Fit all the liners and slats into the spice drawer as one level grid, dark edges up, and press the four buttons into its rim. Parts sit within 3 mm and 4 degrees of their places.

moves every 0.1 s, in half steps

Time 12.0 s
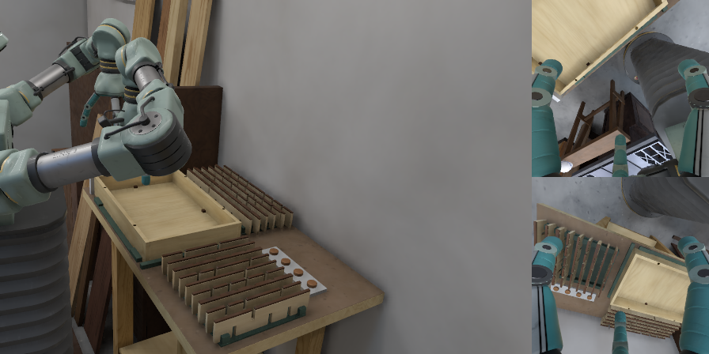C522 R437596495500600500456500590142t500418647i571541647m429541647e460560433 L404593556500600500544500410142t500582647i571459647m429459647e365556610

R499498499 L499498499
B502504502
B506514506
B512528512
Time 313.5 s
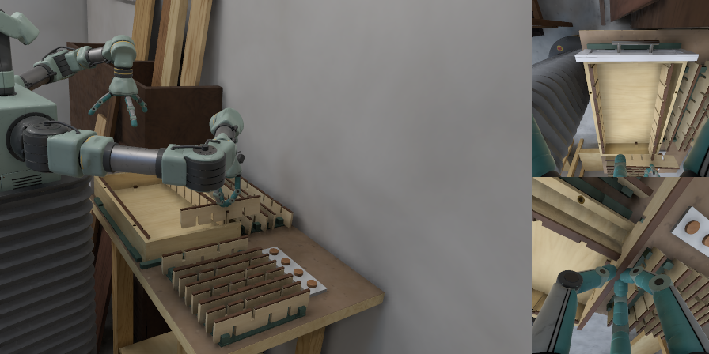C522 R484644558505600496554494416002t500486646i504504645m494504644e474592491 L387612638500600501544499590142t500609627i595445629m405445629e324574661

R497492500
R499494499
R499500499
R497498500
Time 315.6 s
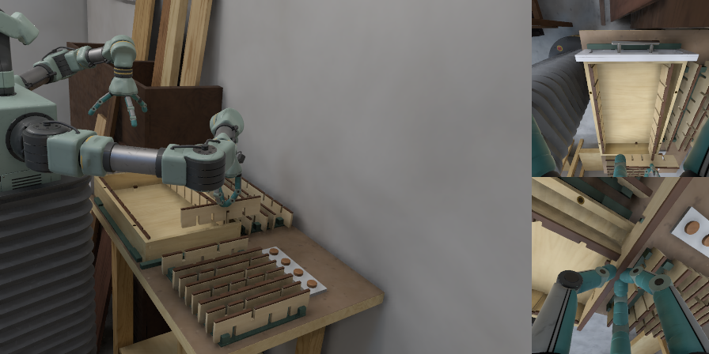C522 R484644558505600496554494416002t500486646i504504645m494504644e474592491 L387612638500600501544499590142t500609627i595445629m405445629e324574661

R496500499
R499498501
R501492501
R501494501
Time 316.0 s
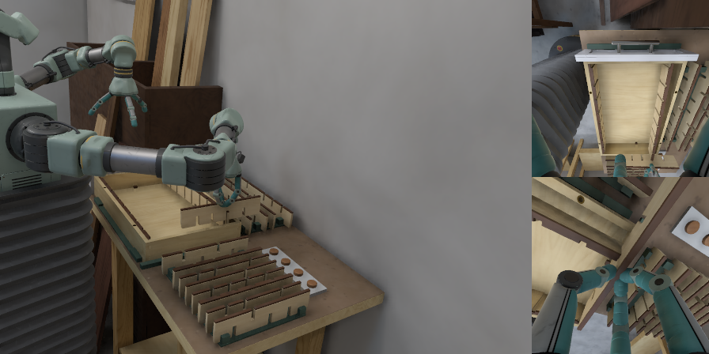C522 R485644558505600496554494416002t500486646i504504645m494504644e474592491 L387612638500600501544499590142t500609627i595445629m405445629e324574661

R500500500
R497498500
R494494497
R494496497
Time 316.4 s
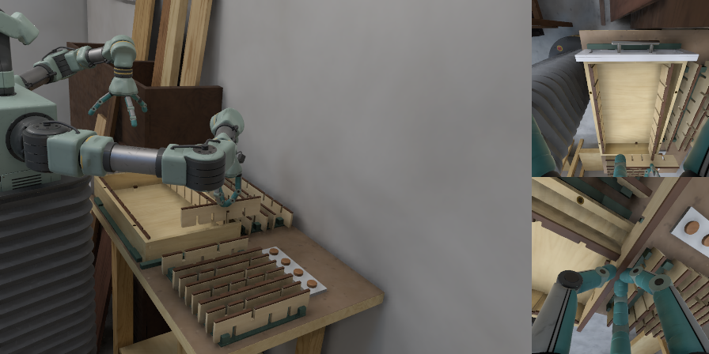C522 R485644558505600496554494416002t500486646i504504645m494504644e474592491 L387612638500600501544499590142t500609627i595445629m405445629e324574661

R494500497
R497498500
R499490501
R501494501
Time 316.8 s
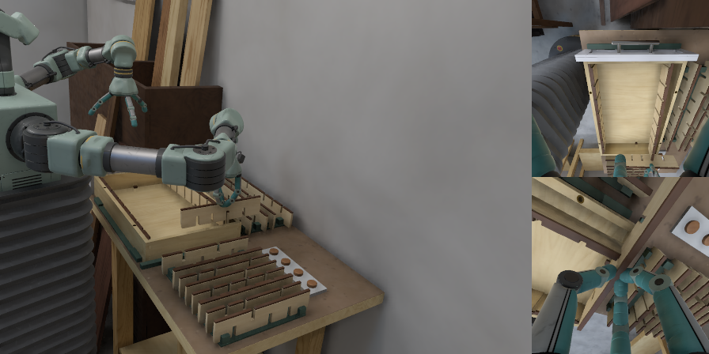C522 R485644558505600496554494416002t500486646i504504645m494504644e474592491 L387612638500600501544499590142t500609627i595445629m405445629e324574661

R500500500
R496498499
R493492499
R493494499
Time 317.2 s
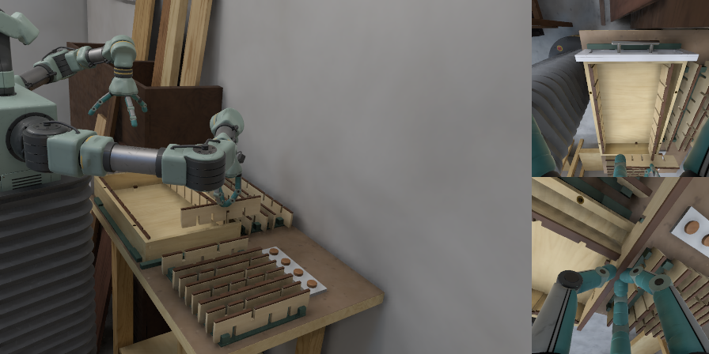C522 R485644558505600496554494416002t500486646i504504645m494504644e474592491 L387612638500600501544499590142t500609627i595445629m405445629e324574661

R496500499
R497498500
R501492501
R500494503
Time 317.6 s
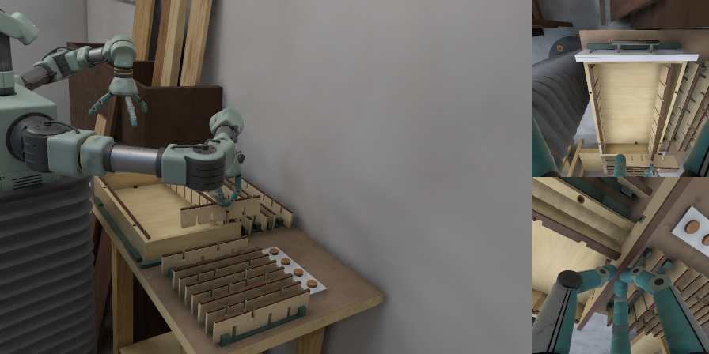C522 R484644558505600496554494416002t500486646i504504645m494504644e474592491 L387612638500600501544499590142t500609627i595445629m405445629e324574661

R499500501
R494498497
R493492496
R493494496
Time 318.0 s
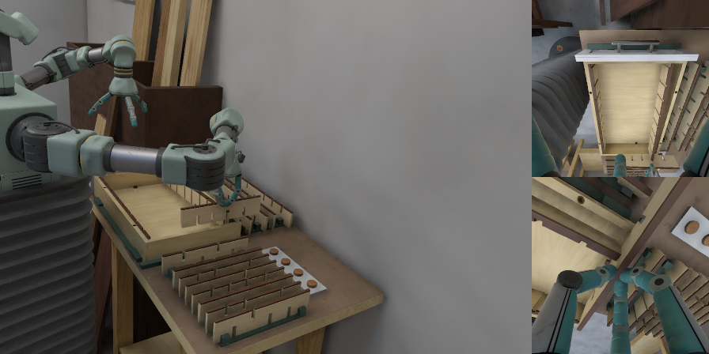C522 R484644558505600496554494416002t500486646i504504645m494504644e474592491 L387612638500600501544499590142t500609627i595445629m405445629e324574661

R494500500
R499500501
R501494504
R503494503
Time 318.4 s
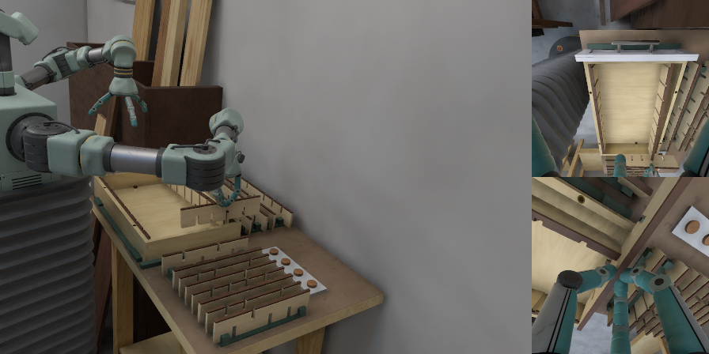C522 R484644558505600496554494416002t500486646i504504645m494504644e474592491 L387612638500600501544499590142t500609627i595445629m405445629e324574661

R499498501
R496496499
R493492496
R493496496
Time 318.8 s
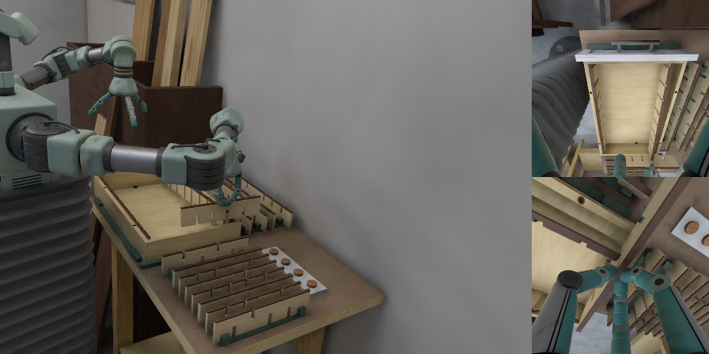C522 R484643558505600496554494416002t500486646i504504645m494504644e474591491 L387612638500600501544499590142t500609627i595445629m405445629e324574661

R494502497
R499500501
R500494503
R500494503
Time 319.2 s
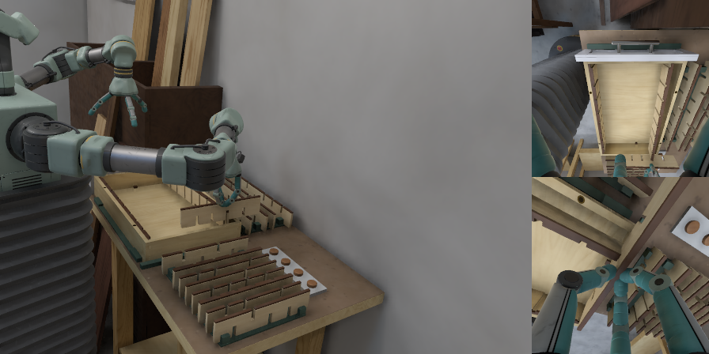C522 R484644558505600496554494416002t500486646i504504645m494504644e474592491 L387612638500600501544499590142t500609627i595445629m405445629e324574661

R499498501
R496496499
R492492497
R493496496
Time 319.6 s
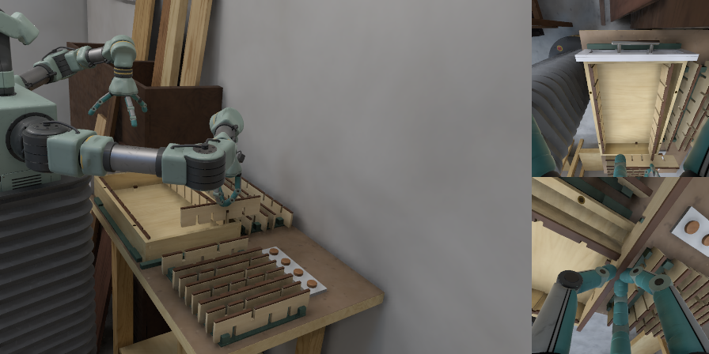C522 R484644558505600496554494416002t500486646i504504645m494504644e474591491 L387611638500600501544499590142t500609627i595445629m405445629e324574661

R494502497
R499500501
R501492504
R501494504
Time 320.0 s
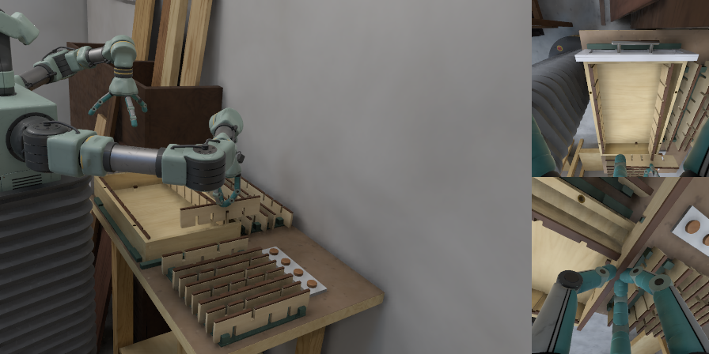C522 R484644558505600496554494416002t500486646i504504645m494504644e474592491 L387612638500600501544499590142t500609627i595445629m405445629e324574661

R500500503
R497498500
R496492499
R496494499
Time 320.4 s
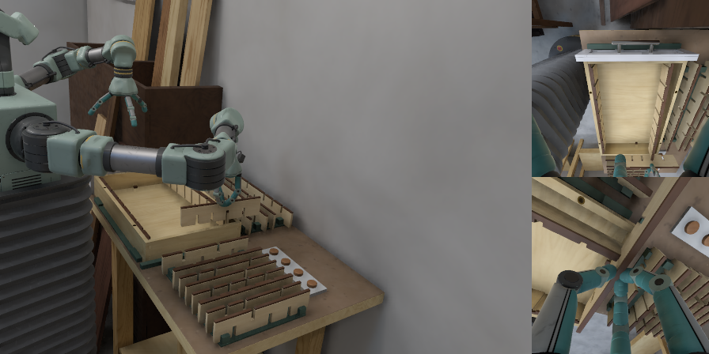C522 R484644558505600496554494416002t500486646i504504645m494504644e474591491 L387611638500600501544499590142t500609627i595445629m405445629e324574661

R496500499
R496504499
hold
hold
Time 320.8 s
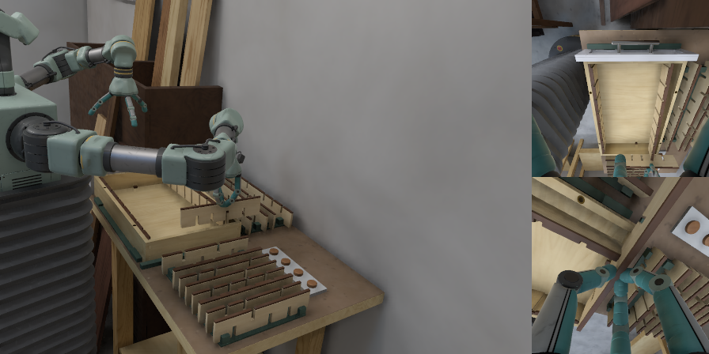C522 R484644558505600496554494416002t500486646i504504645m494504644e474592491 L387612638500600501544499590142t500609627i595445629m405445629e324574661

hold
R497492500
R499488501
R500494500
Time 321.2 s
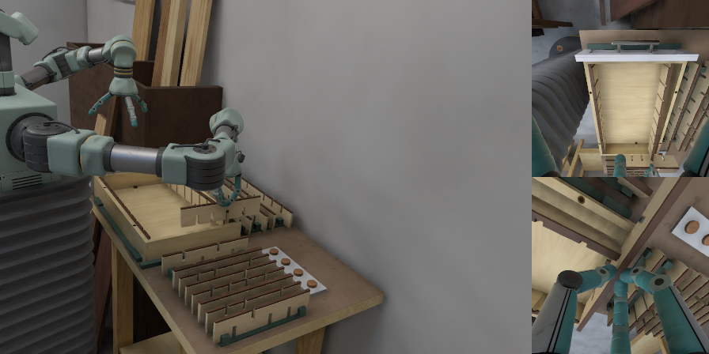C522 R484643558505600496554494416002t500486646i504504645m494504644e474591491 L387612638500600501544499590142t500609627i595445629m405445629e324574661

R500502500
R499502499
R499494499
R497496500
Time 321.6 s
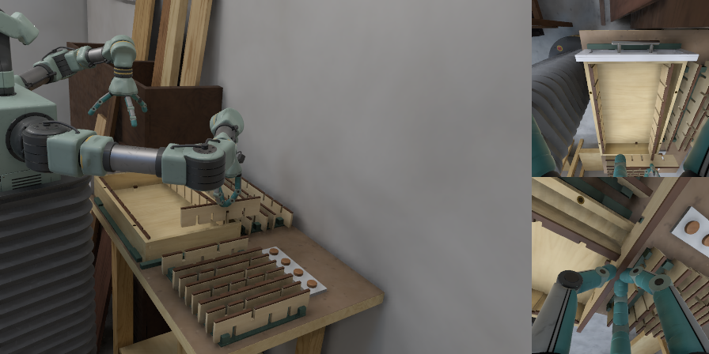C522 R485644558505600496554494416002t500486646i504504645m494504644e474592491 L387612638500600501544499590142t500609627i595445629m405445629e324574661

R497500500
R496498501
R496490501
R497494503
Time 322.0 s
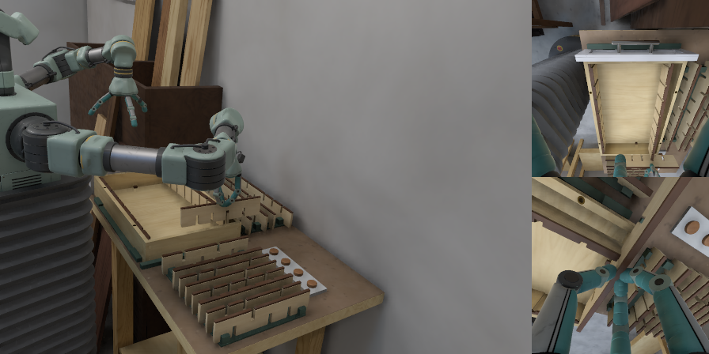C522 R484644558505600496554494416002t500486646i504504645m494504644e474591491 L387612638500600501544499590142t500609627i595445629m405445629e324574661

R499500501
R497500500
R496494501
R496494501
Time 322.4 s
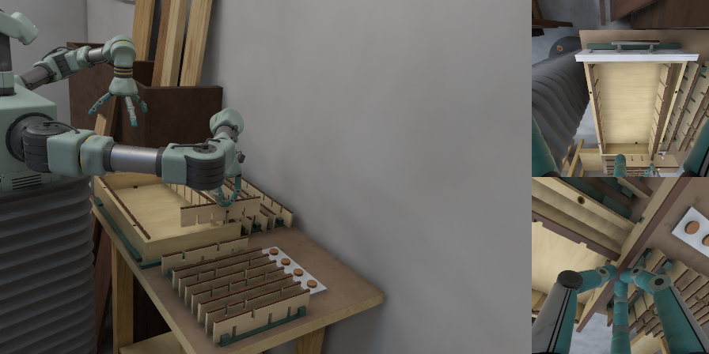C522 R484644558505600496554494416002t500486646i504504645m494504644e474591491 L387611638500600501544499590142t500609627i595445629m405445629e324574661

R497500500
R497496500
R497492500
R496494501
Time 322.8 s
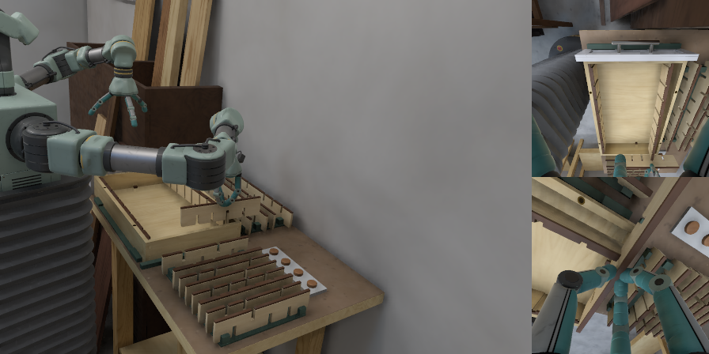C522 R484644559505600496554494416002t500486646i504504645m494504644e474591491 L387612638500600501544499590142t500609627i595445629m405445629e324574661

R496500501
R496498501
R497492500
R499496501
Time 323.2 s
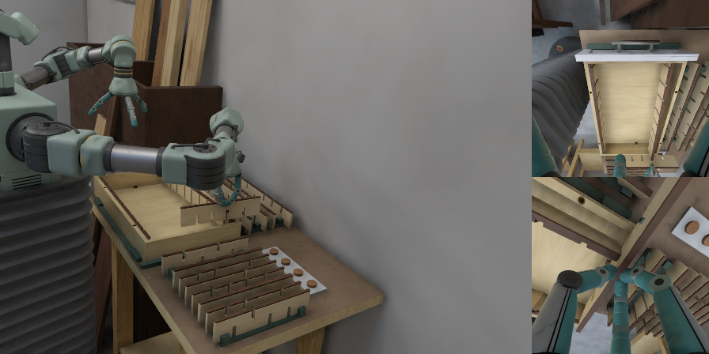C522 R484643559505600496554494416002t500486646i504504645m494504644e474591491 L387611638500600501544499590142t500609627i595445629m405445629e324574661

R500500500
R499498499
R497492497
R497496500
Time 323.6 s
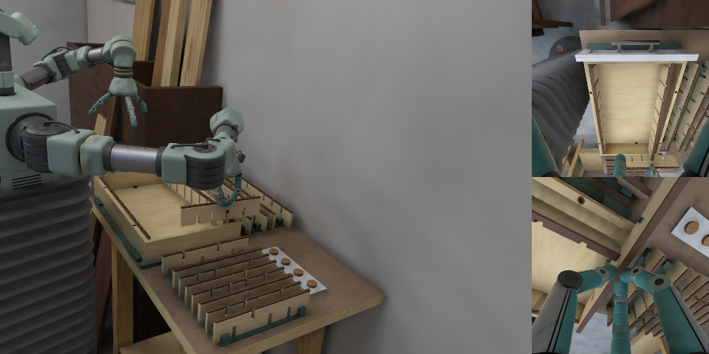C522 R485643558505600496555494416002t500486646i504504645m494504644e474591491 L387612638500600501544499590142t500609627i595445629m405445629e324574661

R497500500
R497500500
R496494499
R496494499
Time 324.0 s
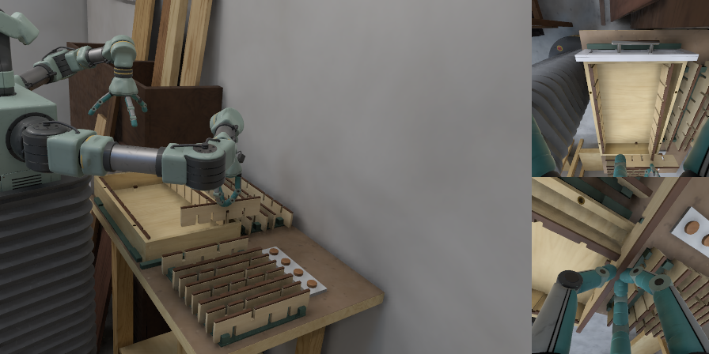C522 R484644558505600496554494416002t500486646i504504645m494504644e474591491 L387612638500600501544499590142t500609627i595445629m405445629e324574661

R499498499
R499496499
R496492499
R496496499
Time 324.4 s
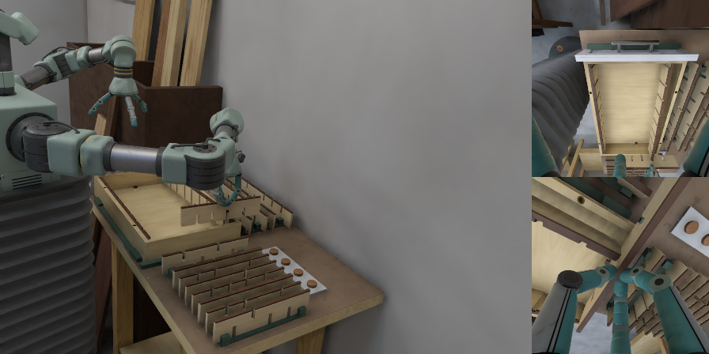C522 R484643558505600496554494416002t500486646i504504645m494504644e474591491 L387612638500600501544499590142t500609627i595445629m405445629e324574661

R496502499
R497500500
R499492501
R499494501
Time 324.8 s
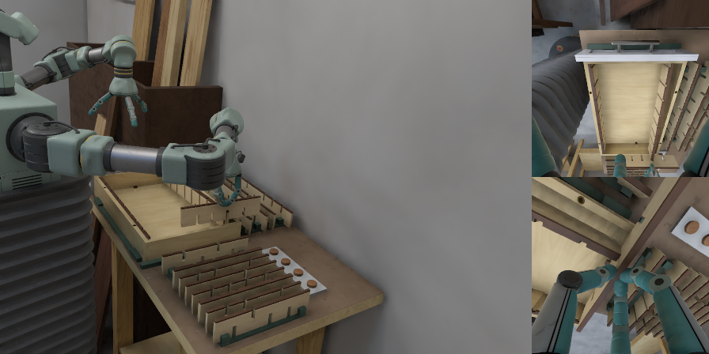C522 R484644558505600496554494416002t500486646i504504645m494504644e474591491 L387612638500600501544499590142t500609627i595445629m405445629e324574661

R497502500
R499502499
R499494499
R499496499
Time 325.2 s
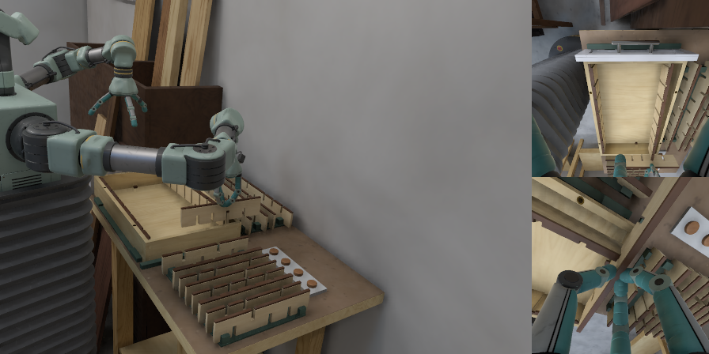C522 R485644558505600496554494416002t500486646i504504645m494504644e474591491 L387612638500600501544499590142t500609627i595445629m405445629e324574661

R499500499
R497498500
R497490500
R494494500
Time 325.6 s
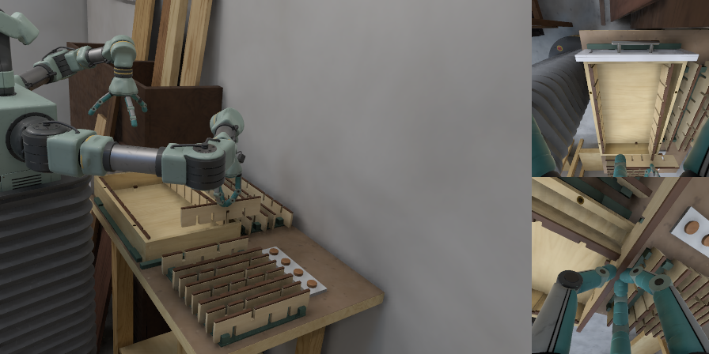C522 R485644558505600496554494416002t500486646i504504645m494504644e474591491 L387612638500600501544499590142t500609627i595445629m405445629e324574661

R496500499
R496500499
R497494500
R497494500
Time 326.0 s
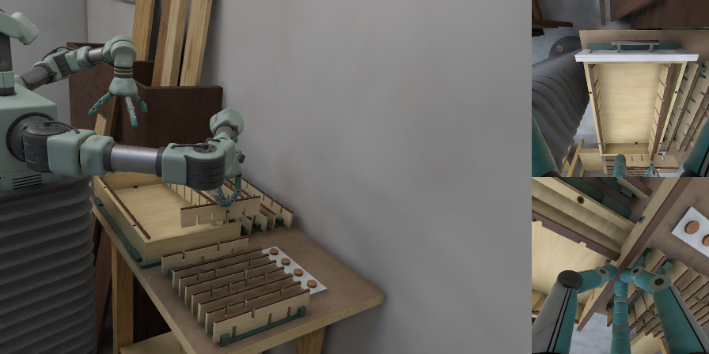C522 R485644558505600496554494416002t500486646i504504645m494504644e474591491 L387612638500600501544499590142t500609627i595445629m405445629e324574661

R497500500
R496498499
R496492499
R496494499
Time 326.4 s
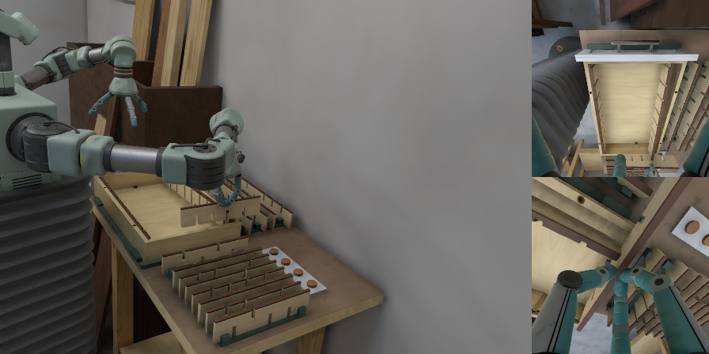C522 R484644558505600496554494416002t500486646i504504645m494504644e474591491 L387612638500600501544499590142t500609627i595445629m405445629e324574661

R496500499
R496500499
R497492500
R497494500
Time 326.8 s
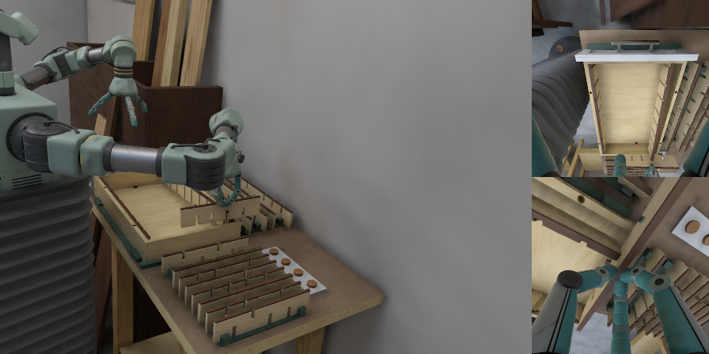C522 R484644558505600496554494416002t500486646i504504645m494504644e474591490 L387612638500600501544499590142t500609627i595445629m405445629e324574661

R497500500
R497504497
R497502497
hold
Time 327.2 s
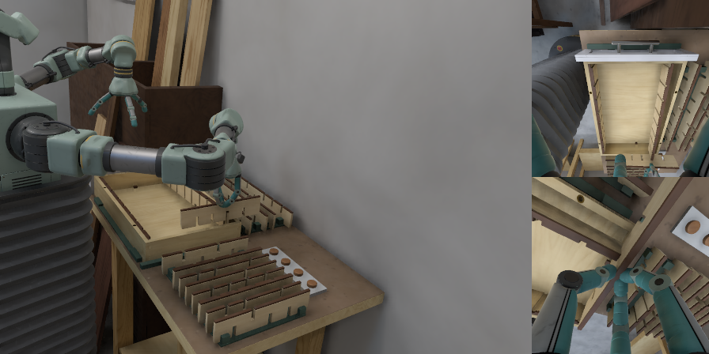C522 R484644558505600496554494416002t500486646i504504645m494504644e474591490 L387612638500600501544499590142t500609627i595445629m405445629e324574661

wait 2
R497498500
hold
R494498500
hold
R493498499
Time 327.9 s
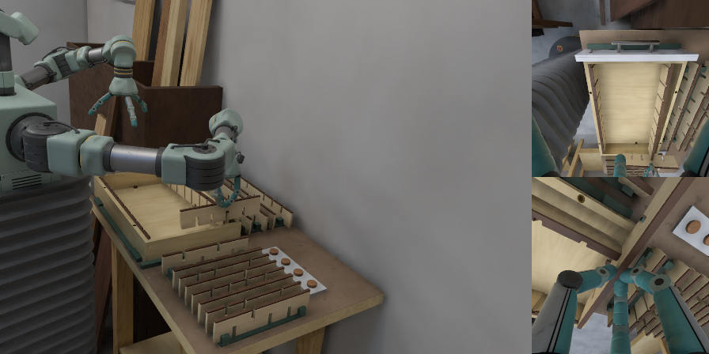C522 R484644558505600496554494416002t500486646i504504645m494504644e474591490 L387612638500600501544499590142t500609627i595445629m405445629e324574661

R493498496
R492498494
R492496494
R492496497
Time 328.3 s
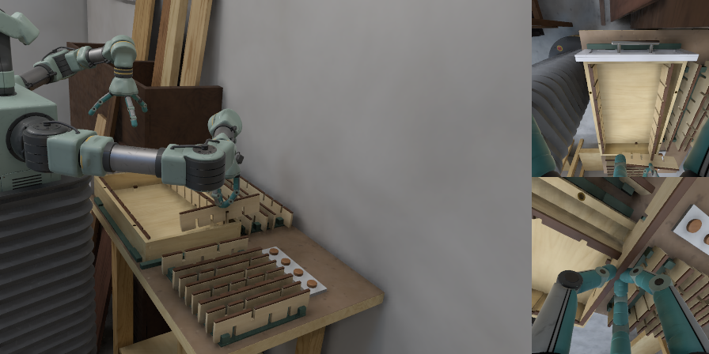C522 R483644558505600496554494416002t500486646i504504645m494504644e474592490 L387612638500600501544499590142t500609627i595445629m405445629e324574661

R492496497
R492496497
R492496494
hold
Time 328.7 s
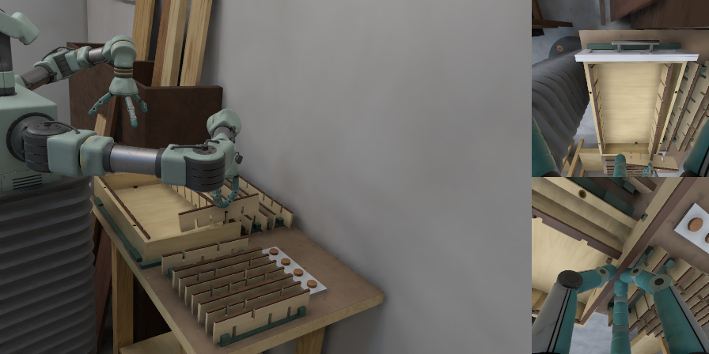C522 R483644557505600496554494416002t500486646i504504645m494504644e474592489 L387612638500600501544499590142t500609627i595445629m405445629e324574661

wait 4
R496494499
hold
R497494500
R499494501
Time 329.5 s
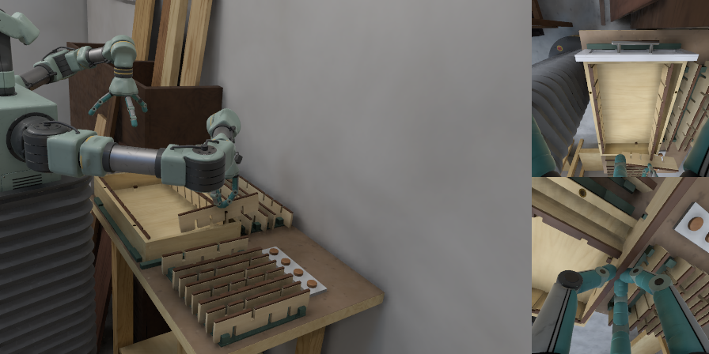C522 R483644557505600496554494416002t500486646i504504645m494504644e474591489 L387612638500600501544499590142t500609627i595445629m405445629e324574661

R500494503
R501494504
R504494504
R507494504
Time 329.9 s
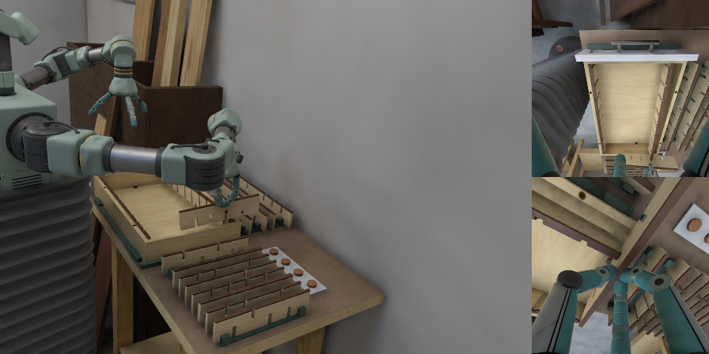C522 R483644558505600496554494416002t500486646i504504645m494504644e474591490 L387611638500600501544499590142t500609627i595445629m405445629e324574661

R506494503
R504494504
hold
R503496503
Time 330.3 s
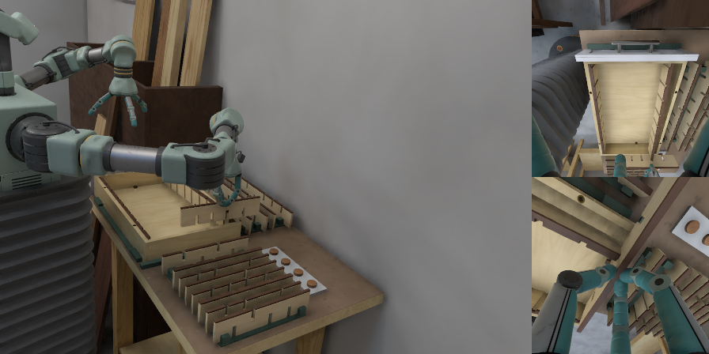C522 R484644558505600496554494416002t500486646i504504645m494504644e474591491 L387612638500600501544499590142t500609627i595445629m405445629e324574661

hold
R501498501
hold
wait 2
R499496501501500499500
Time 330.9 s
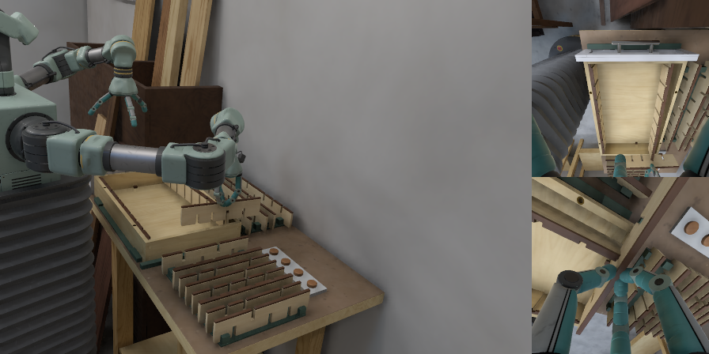C522 R485644558505600496555494416002t500486646i504504645m494504644e474591491 L387612638500600501544499590142t500609627i595445629m405445629e324574661

R497496500
R497496500503500497500e500510500
R497494497504500496500
R497494497506500494500
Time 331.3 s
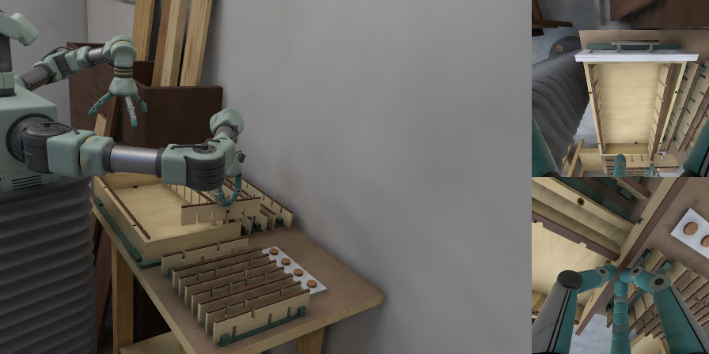C522 R485644558506600497555494416002t500486646i504504645m494504644e474592490 L387612638500600501544499590142t500609627i595445629m405445629e324574661

R496490496506498494500
R497488497506498494500
R496484499
R497480500
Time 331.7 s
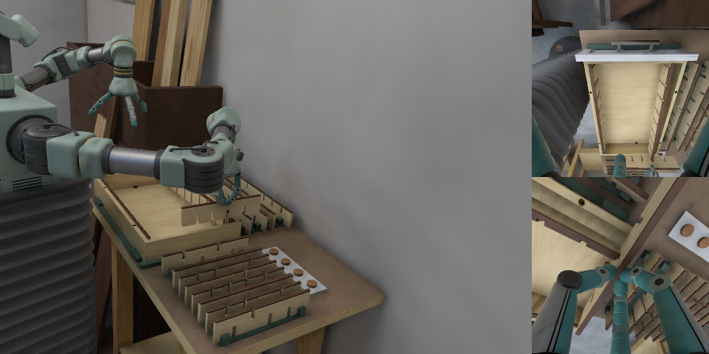C522 R485642558509600500555495417002t500486646i504504645m494504644e474592488 L387611638500600501544499590142t500609627i595445629m405445629e324574661

R497476500
R496474499
R496474499
R496474499
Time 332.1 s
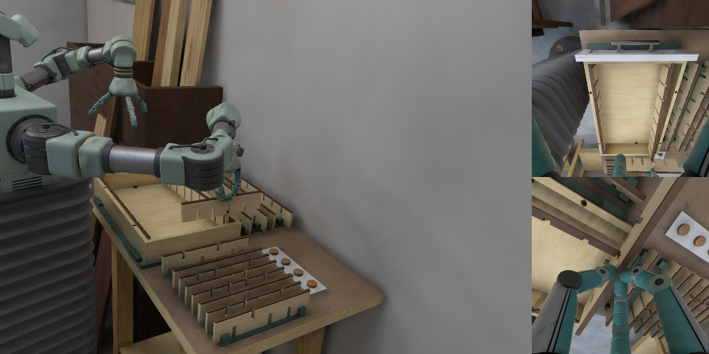C522 R485639558509600500555495417002t500486646i504504645m494504644e474590488 L387612638500600501544499590142t500609627i595445629m405445629e324574661

R496474499
R494476500
R496478501
R496482501
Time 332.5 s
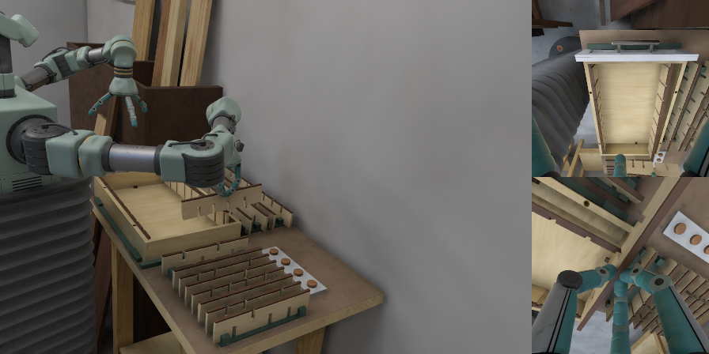C522 R484636558509600500555495417002t500486646i504504645m494504644e474588488 L387612638500600501544499590142t500609627i595445629m405445629e324574661

R497486500
R497490500
R497494500
hold
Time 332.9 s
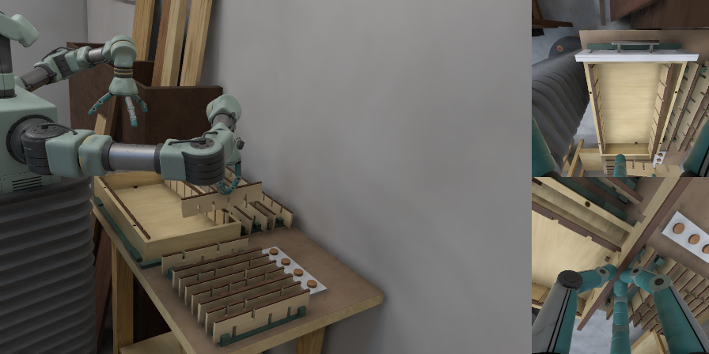C522 R484634558509600500555495417002t500486646i504504645m494504644e474587489 L387612638500600501544499590142t500609627i595445629m405445629e324574661

hold
R499496490
R499496479
R504494459
R508494446
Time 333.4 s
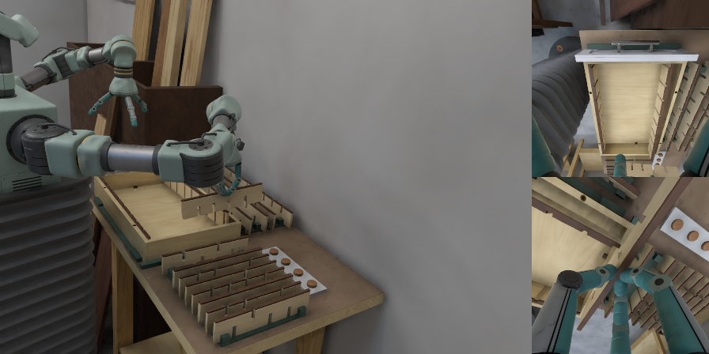C522 R485634554509600500555495417002t500486646i504504645m494504644e473587486 L387612638500600501544500590142t500609627i595445629m405445629e324574661

R511494429
R511498421
R503504415501500501500
R494512418503498503500
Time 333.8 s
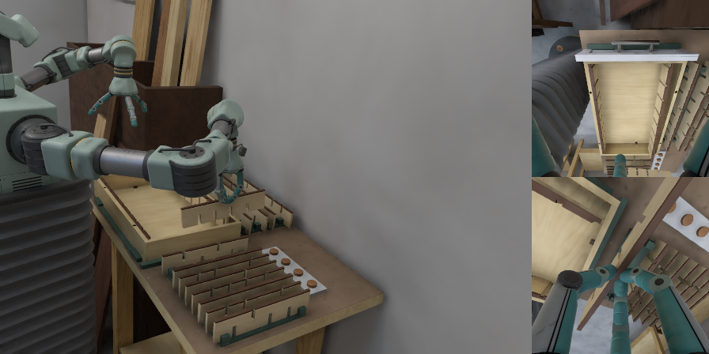C522 R487634543509600501555496417002t500486646i504504645m494504644e471588474 L387611638500600501544499590142t500609627i595445629m405445629e324574661

R487514419504498504500
R486516418503498506500
R486514418503498506500
R486514421503498506500
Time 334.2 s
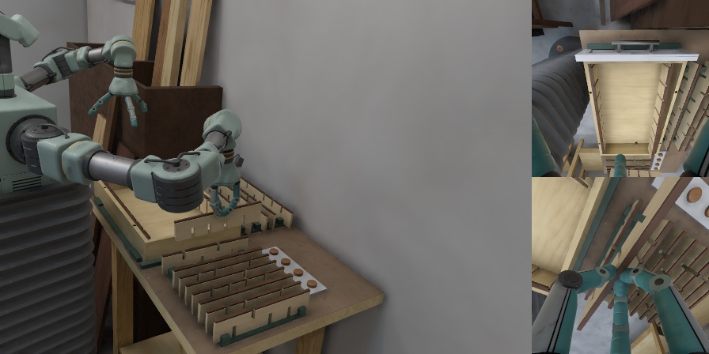C522 R485637529506600503556499417002t500486646i504504645m494504644e465591460 L387611638500600501544499590142t500609627i595445629m405445629e324574661

R487520431
R490526445503498503500
R491530466
R494528483
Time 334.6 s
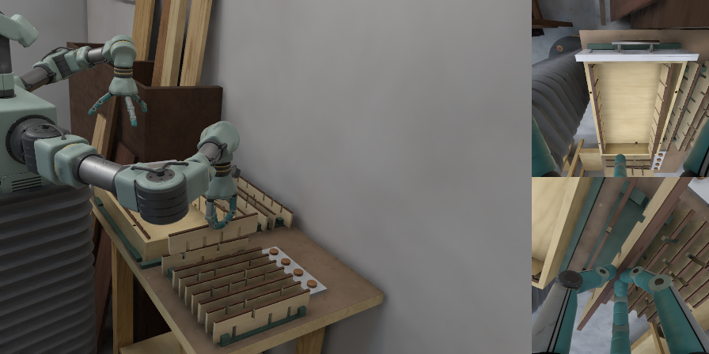C522 R483642519504600505557502418002t500486646i504504645m494504644e460593450 L387611638500600501544499590142t500609627i595445629m405445629e324574661

R496518496
hold
hold
hold
R497500500
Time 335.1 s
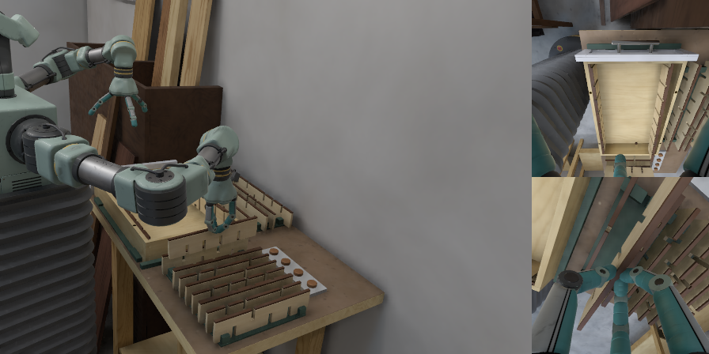C522 R483644518504600505557502418002t500486646i504504645m494504644e459593449 L387612638500600501544499590142t500609627i595445629m405445629e324574661

R497506500499500501500
R497512500
R499516501497498503500
R500522500496498504500
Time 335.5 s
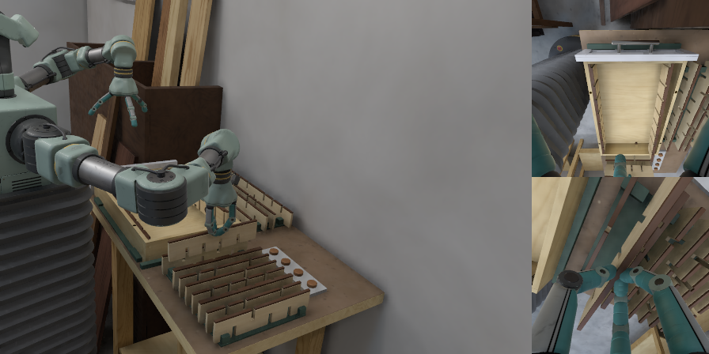C522 R483647519503600504558501418002t500486646i504504645m494504644e459593449 L387612638500600501544499590142t500609627i595445629m405445629e324574661

R500526500
R499532499497500503500
R497532500
R496532499
